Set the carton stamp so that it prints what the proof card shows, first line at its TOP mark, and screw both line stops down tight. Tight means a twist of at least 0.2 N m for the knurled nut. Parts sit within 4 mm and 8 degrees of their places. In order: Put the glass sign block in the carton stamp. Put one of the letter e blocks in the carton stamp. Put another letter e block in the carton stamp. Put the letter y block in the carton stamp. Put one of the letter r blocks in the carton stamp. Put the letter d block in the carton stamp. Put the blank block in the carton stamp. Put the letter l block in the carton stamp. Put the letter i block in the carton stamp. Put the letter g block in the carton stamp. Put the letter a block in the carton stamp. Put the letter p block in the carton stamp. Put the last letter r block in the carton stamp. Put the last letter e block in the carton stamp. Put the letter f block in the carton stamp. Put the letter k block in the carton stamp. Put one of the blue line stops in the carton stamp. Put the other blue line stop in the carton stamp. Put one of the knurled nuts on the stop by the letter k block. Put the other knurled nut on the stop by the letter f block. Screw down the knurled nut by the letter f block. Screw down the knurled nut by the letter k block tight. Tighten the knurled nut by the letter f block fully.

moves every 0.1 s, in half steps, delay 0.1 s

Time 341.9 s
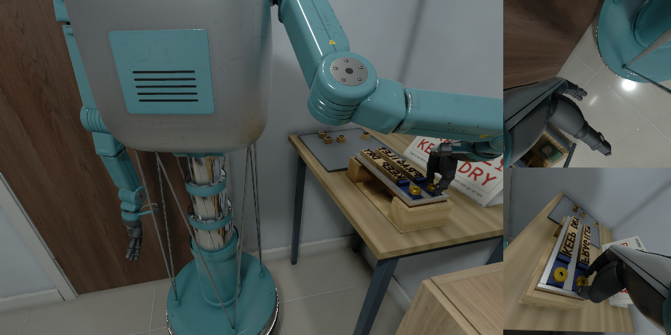C531 R604584376499600500520500598009t514529624i515563625m507544563e535524360 L391674402497557418525421444096t515512623i521394624m504394625e398555421

R498498500500552498500
R498500500500552500500
R498500500500550500500
R498500500500550500500
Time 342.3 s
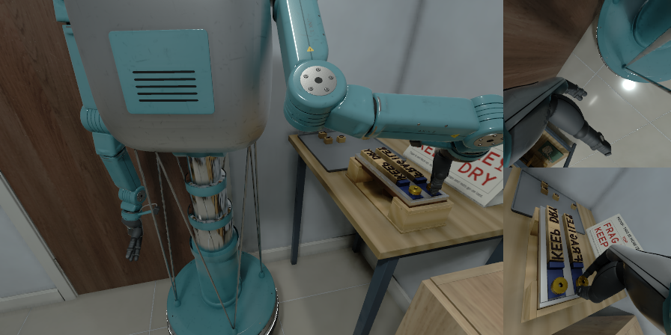C531 R604584376500600500555500584009t514530624i515563625m507544563e524527361 L391674402497557418525421444096t515512623i521394624m504394625e398555421

R498500500500544500500
R498500500500532500500
R498500500500520500500
hold
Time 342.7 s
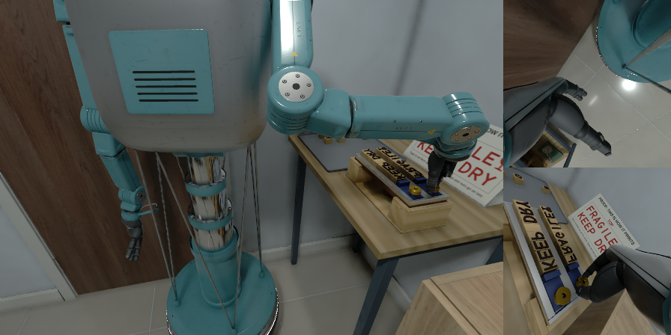C531 R604584376500600500578500562009t514530624i515563625m507544563e517529363 L391674402497557418525421444096t515512623i521394624m504394625e398555421

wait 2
Rt502509498i501490497
Rt500499500i500499500
Ri500501500
Rt500499500i500502500
R500500500t500498500i500502500
Rt500497500i500502500
